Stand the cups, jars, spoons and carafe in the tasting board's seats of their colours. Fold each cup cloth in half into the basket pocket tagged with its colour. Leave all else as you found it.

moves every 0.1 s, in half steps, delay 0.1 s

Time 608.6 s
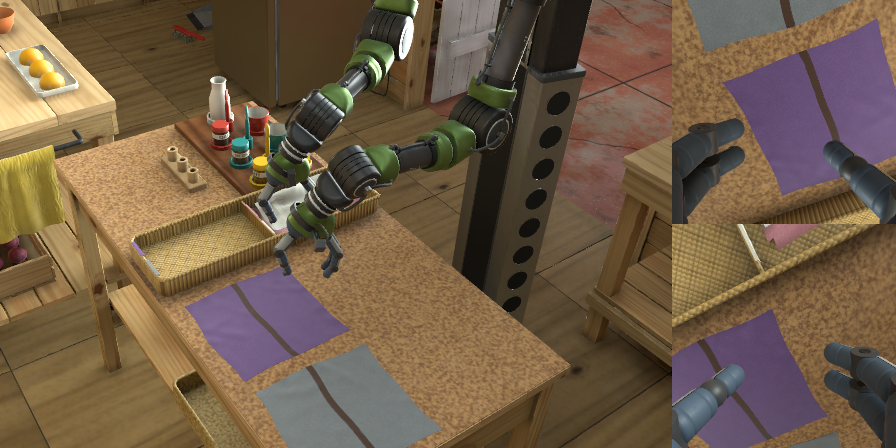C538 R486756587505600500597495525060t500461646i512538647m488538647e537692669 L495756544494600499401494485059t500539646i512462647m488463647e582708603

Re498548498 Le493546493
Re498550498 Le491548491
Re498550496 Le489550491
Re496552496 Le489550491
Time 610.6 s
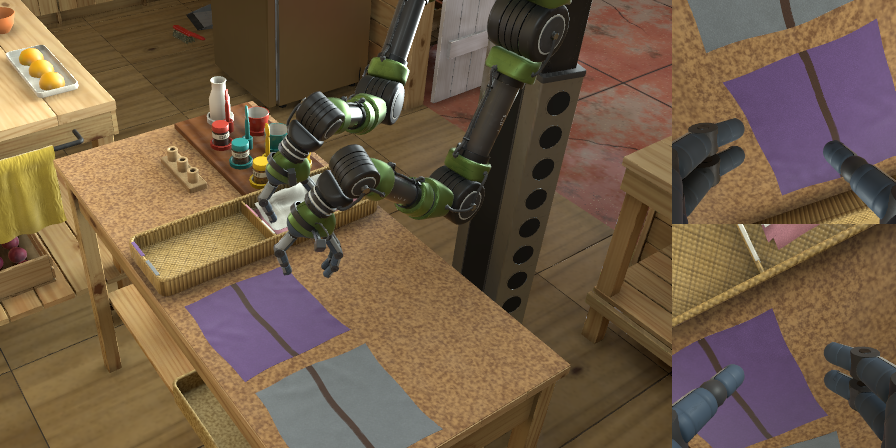C538 R486756587505600500597495525060t500461646i512538647m488538647e534730664 L496756543494600499401494485059t500539646i512462647m488463647e572747594

Re491536483 Le476540480
Re491532483 Le478534482
Re493526485 Le481530484
Re493522487 Le483524486
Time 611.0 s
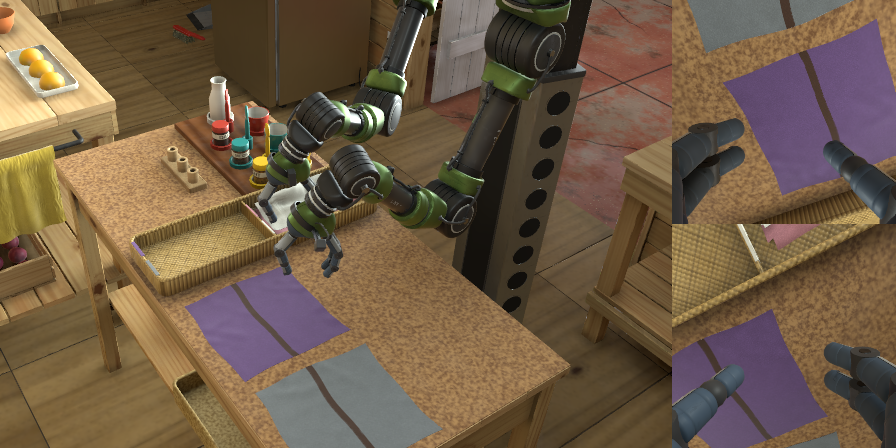C538 R486756587505600501597495526060t500461646i512538647m488538647e533737662 L496756543494600499401494485059t500539646i512462647m488463647e568754591

R502500502e495518490 L502500504e485520489
Re495516491 Le487518489
L500500502
Re497508494 Le491510493
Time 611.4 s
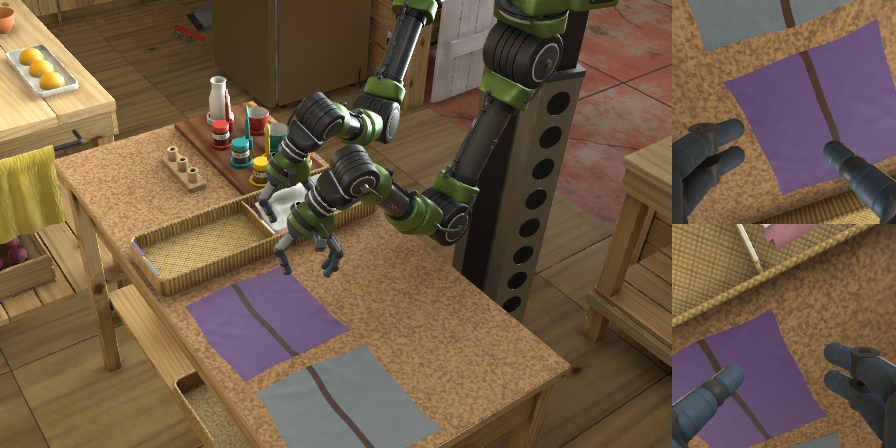C538 R486756587505600500597495525060t500461646i512538647m488538647e533740660 L496756544494600499401494485059t500539646i512462647m488463647e566757589

hold
hold
hold
hold
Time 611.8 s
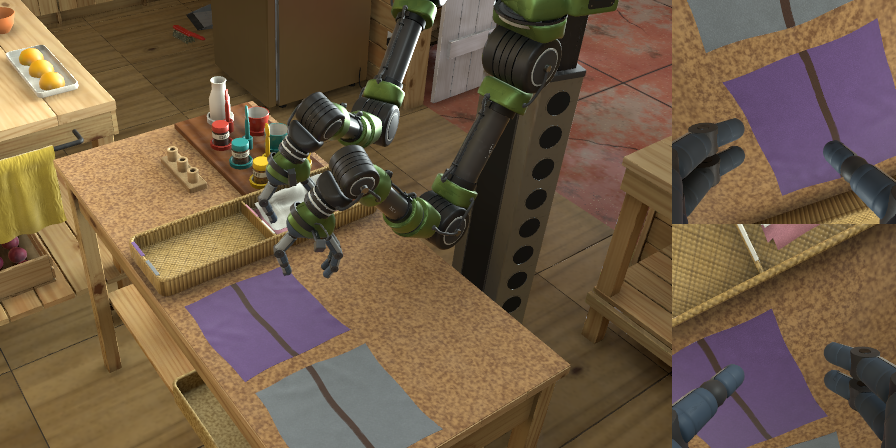C538 R486756587505600501597495526060t500461646i512538647m488538647e532741660 L495756543495600499401495485059t500539646i512462647m488463647e565759589

R502502504 L502500502
R502512504e498512498 L502510502e498514498
R500526502e498526498 L502524502e498528498
R500536502e498538498 L502536504e498540498
R500534502e498536498 L500534502e498538498
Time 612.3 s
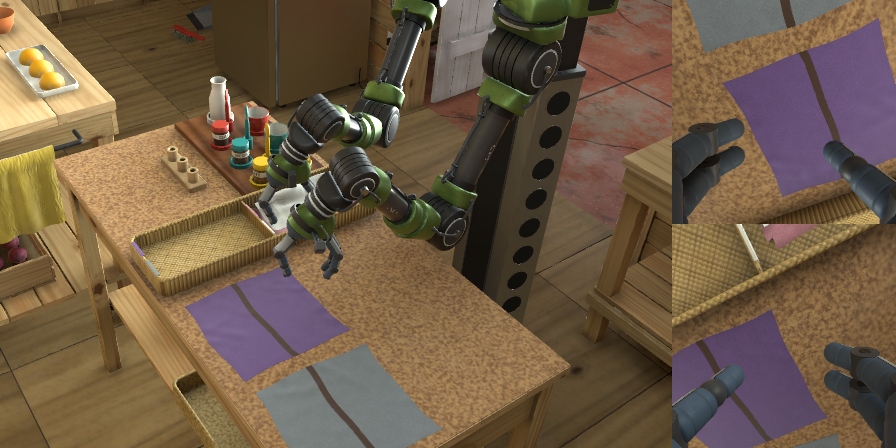C538 R486758587505600501597495525060t500461646i512538647m488538647e532743660 L496758544495600499401494485059t500539646i512462647m488463647e565760589

R502522502 L500522502
R502510502
hold
hold
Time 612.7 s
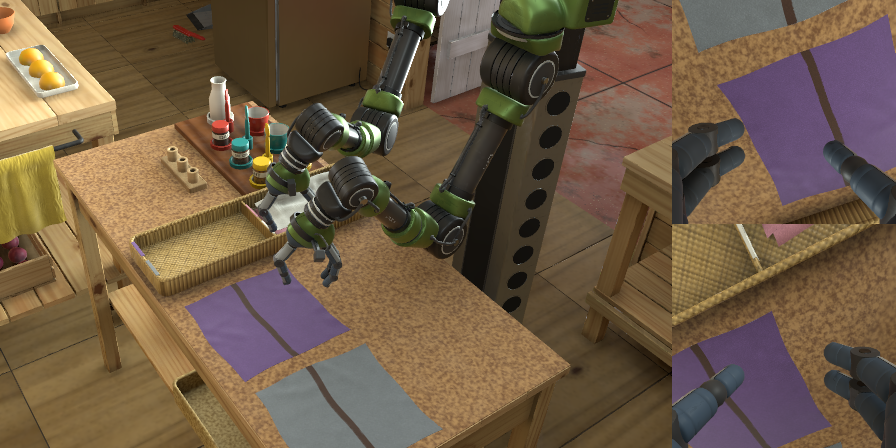C538 R486762587505600501597495525060t500461646i512538647m488538647e532748660 L495762543495600499401494485059t500539646i512462647m488463647e565765588

R485510489500492500500 L494512495500494498500
R468520471498482500500 L487522485502486496500
R448530451498472500500 L480536476503478494500
R437536440496466502500 L475544470503474494500
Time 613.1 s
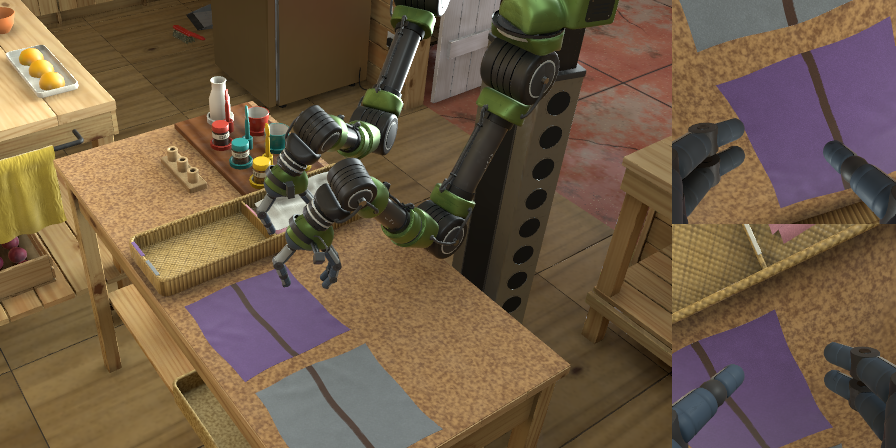C538 R484764585505600501596495529060t500461646i512538647m488538647e531747659 L495764543495600499402495483059t500539646i512462647m488463647e565765589

R431540438496464502500 L473548467503472492500
R431544440496464502500 L473550467503472492500
R437546446496468502500 L477550470503476494500
R446548455496472502500 L482550474500480496500
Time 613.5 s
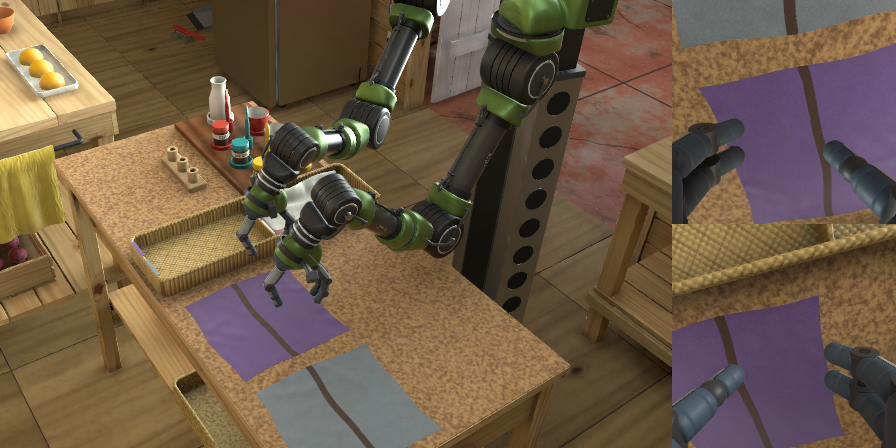C538 R473770576505600501588495546060t500461646i512538647m488538647e526740656 L490771537500600501405500468059t500539646i512462647m488463647e563764588

R457550468496478502500 L486550481500486498500
R468554477496484502500 L489550489500490498500
R475554484496490502500 L491550493500492498500
R481554488496492502500 L492548495
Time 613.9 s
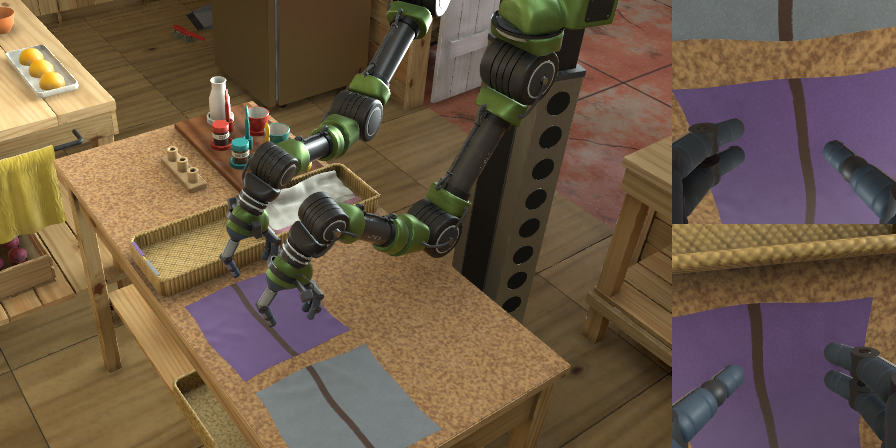C538 R465778569505600501581496558060t500461646i512538647m488538647e521733653 L487780533502600502409503460059t500539646i512462647m488463647e562763588

R485548491 L492542495498496500500
R489542493498496500500 L494536495
R494528497 L498524498
L500512500500498500500
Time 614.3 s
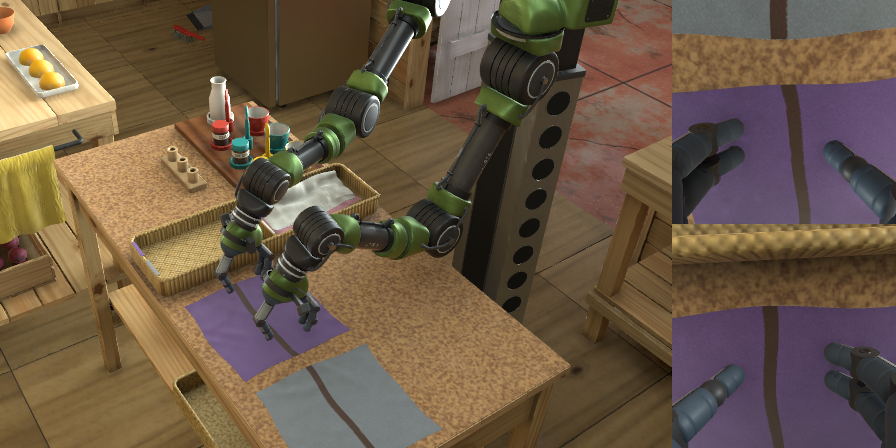C538 R462787567504600500579497561060t500461646i512538647m488538647e519730652 L486787532503600502410503457059t500539646i512462647m488463647e563764589

hold
hold
hold
hold
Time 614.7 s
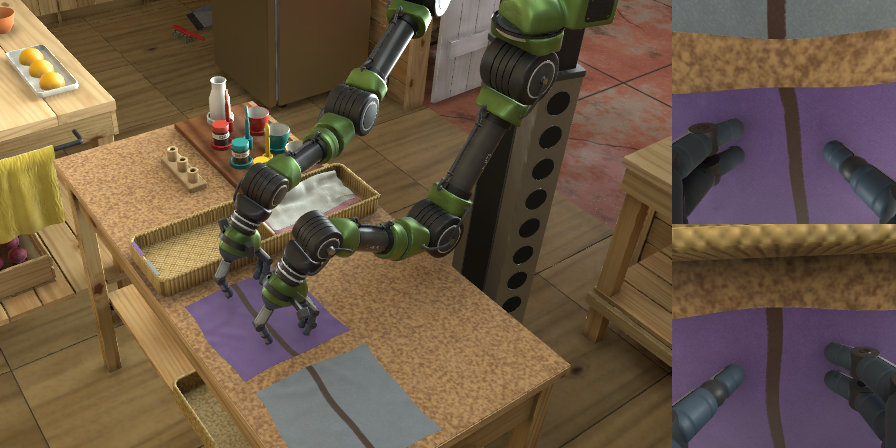C538 R462789567505600500579497561060t500461646i512538647m488538647e519729652 L486789532503600502410503456059t500539646i512462647m488463647e563764589

R502506504 L502506502
R502514504500500502500 L502514502
R502522504502500502500 L502522502
R502526502 L500524502
R500524502 L500522502
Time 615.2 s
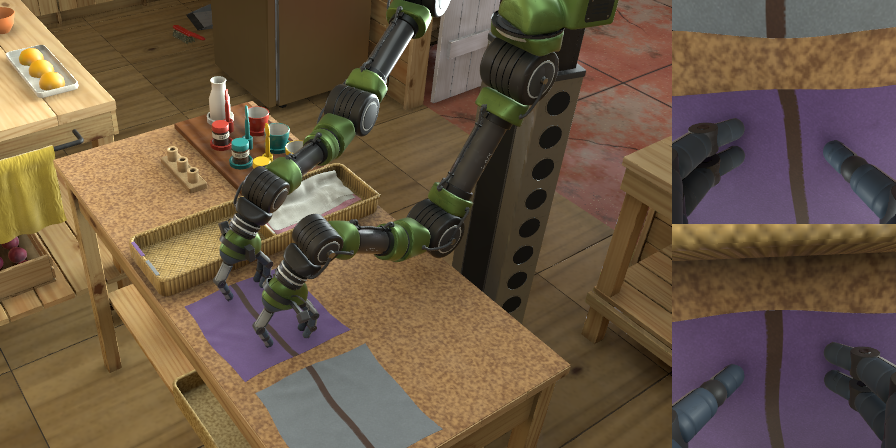C538 R462791567504600500579497561060t500461646i512538647m488538647e519729652 L486791532503600502410503456059t500539646i512462647m488463647e564765589

R502520502 L500518502
Lt500501500
R504514504
Rt500500501 Lt500500501i500501500m500501500
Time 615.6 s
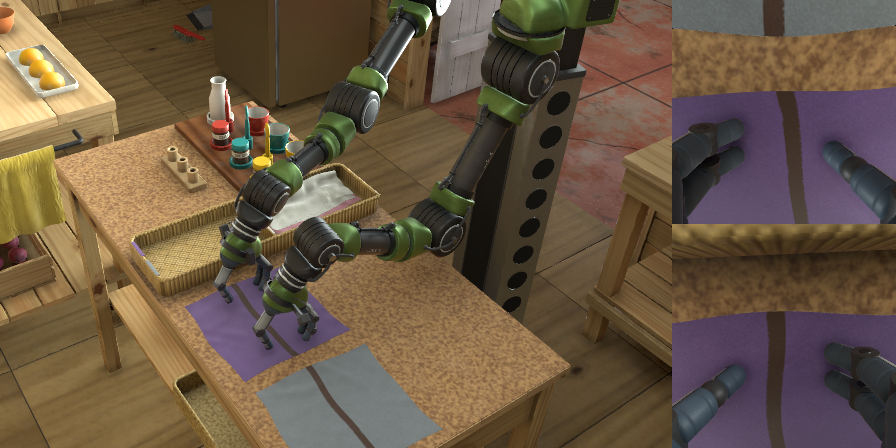C538 R461793566503600500579498561059t500462645i512538647m488538647e518727651 L486793532502600501410502456059t500538645i512462647m488463647e564765590

Rt500504500i500496500m500496500 Lt500496500i500504499m500504499
Rt500509499i500493499m500493499 Lt500492499i500507499m500507499
Rt500511499i500490499m500491499 L502512502t500490499i500508499m500508499
Rt500513498i500488499m500491499 Lt500488498i500508499m500508499
